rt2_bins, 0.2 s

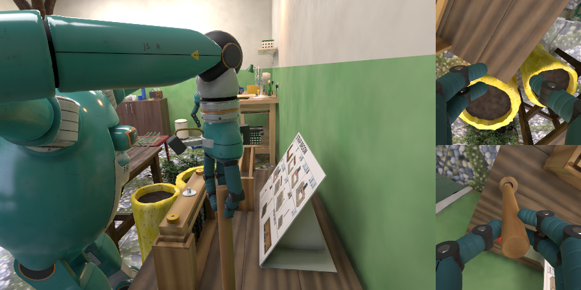R 371 -448 289, 0 0 -100, -15 99 0, 13, tips 0 -13 145, 12 18 146, -12 16 146. L 464 304 283, 0 -1 -100, -99 -16 0, 45, tips 0 32 145, 12 -30 147, -12 -31 147. Base. Camera 290 -819 504, 19 94 -28, 98 -21 -6

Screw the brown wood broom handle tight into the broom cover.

0 128 129 132 130 129 132 255 128 128 128 128 128 128 128 128 128 128 128 128 128 128 128 163 128 128 128 128 128 128 128 128 128 128 128 128
